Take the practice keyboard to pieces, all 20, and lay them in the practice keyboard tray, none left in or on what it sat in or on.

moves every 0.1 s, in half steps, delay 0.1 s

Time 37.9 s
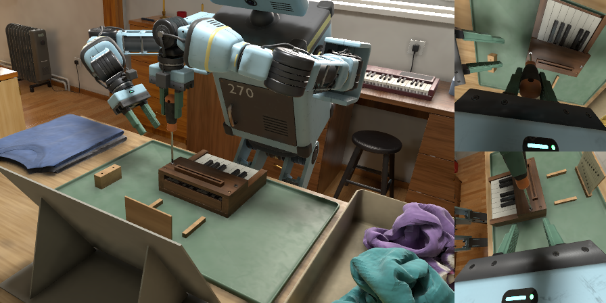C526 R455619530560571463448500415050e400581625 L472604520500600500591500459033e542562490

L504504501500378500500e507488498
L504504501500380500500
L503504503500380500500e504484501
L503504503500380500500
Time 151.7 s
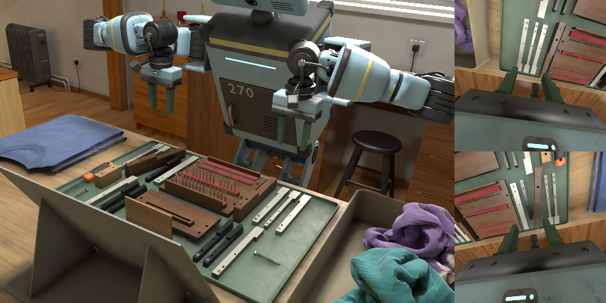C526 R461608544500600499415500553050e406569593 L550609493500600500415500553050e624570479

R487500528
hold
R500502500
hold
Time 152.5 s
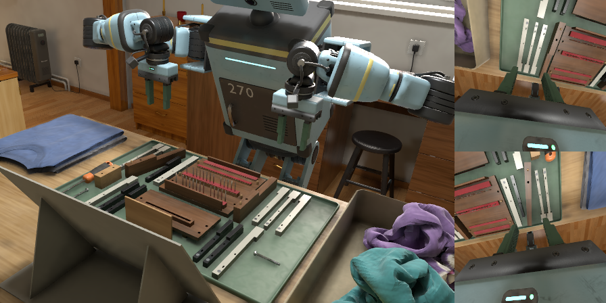C526 R458608549500600500415500553050e403570601 L550609493500600500415500553050e624570479

hold
hold
hold
hold
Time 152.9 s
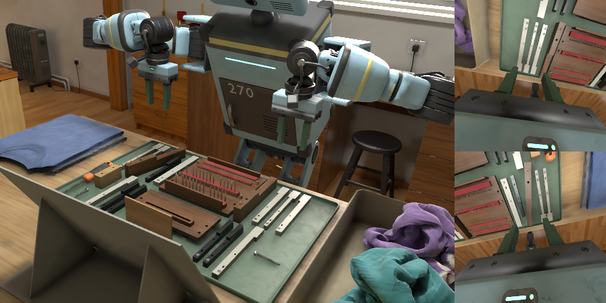C526 R458608549500600500415500553050e403570601 L550609493500600500415500553050e624570479

done
